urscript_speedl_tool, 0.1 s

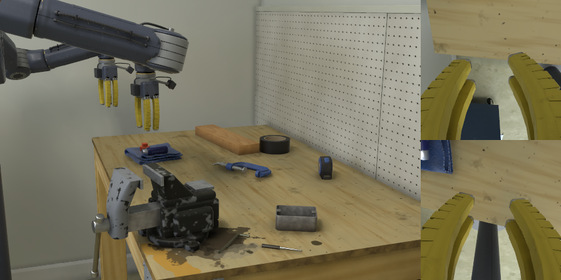R -207 378 1731, 0 100 0, 47 0 -88, 41. L -403 370 2118, 0 100 0, 50 0 -87, 43. Camera 531, 0 24 97, 100 1 0

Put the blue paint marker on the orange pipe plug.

halt
